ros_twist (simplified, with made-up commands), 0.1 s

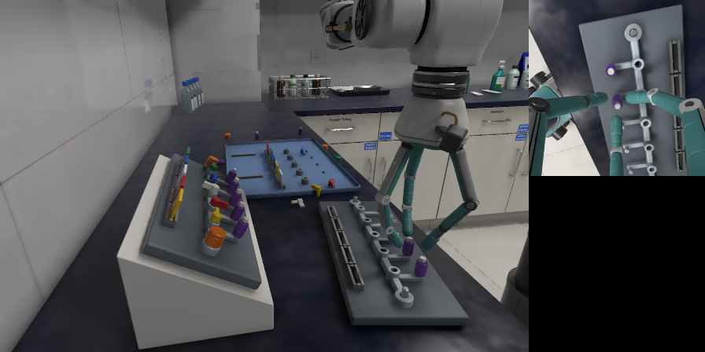R 494 -40 60, 0 0 -100, 35 -94 0, 28, tips 0 -20 200, 18 10 200, -18 10 200. Base. Camera 867 217 326, -43 -82 -38, -88 47 -2

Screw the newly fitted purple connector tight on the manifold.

twist: {linear: {x: 0.002, y: 0.012, z: -0.005}, angular: {x: 0.00, y: -0.01, z: 1.97}}
gripper: {position: 0.027}
thumb: {thumb_x: 0.000, thumb_y: 0.000, thumb_z: 0.000}
index: {index_x: 0.000, index_y: 0.000, index_z: 0.000}
middle: {middle_x: 0.000, middle_y: 0.000, middle_z: 0.000}
cmd_vel: {linear: {x: 0.000, y: 0.000}, angular: {z: 0.00}}
